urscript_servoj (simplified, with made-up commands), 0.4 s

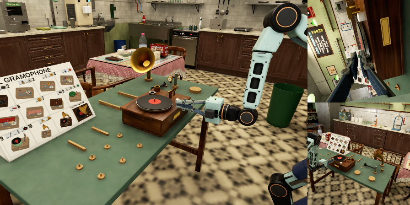R joints -12 59 15 119 22 -87 75, 648 160 135, 100 -3 -10, -10 -3 -99, 8. Torso joints 349. Base. Camera 337 950 530, 45 -79 -42, -86 -51 3
servoj([-0.2036, 1.0311, 0.2694, 2.0745, 0.3843, -1.5116, 1.3035])
rq_move(241)
set_torso([0.349])
set_base([0.000, 0.000, 0.0000])

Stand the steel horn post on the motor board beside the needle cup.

servoj([-0.1227, 0.8380, 0.1893, 2.2241, 0.1786, -1.2434, 1.2403])
rq_move(224)
set_base([0.000, 0.000, 0.0001])
